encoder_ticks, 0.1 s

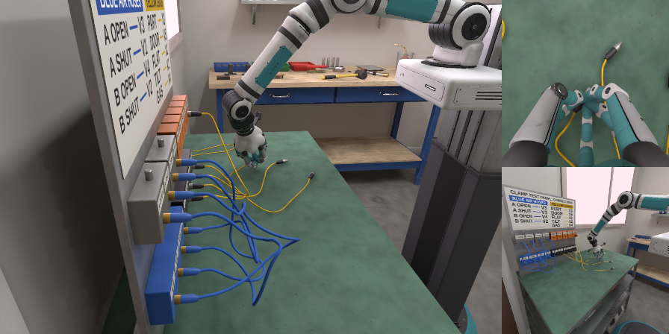R joints -8 71 71 155 -60 103, 626 -13 43, -24 -41 -88, -25 90 -35, 3, tips 0 -8 140, 10 -3 141, 4 6 139, -5 12 142, -13 -10 143. Torso joints 849. Base. Camera 638 1001 520, 1 -90 -45, -100 -1 1
1957,2851,2851,3808,1370,3219,3,0,-8,140,10,-3,141,4,6,139,-5,12,142,-13,-10,143,849,0,0,2048

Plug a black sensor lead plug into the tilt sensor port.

1958,2849,2854,3799,1375,3195,2,0,3,131,-12,4,123,-7,-9,124,7,-10,122,11,5,122,850,0,0,2048
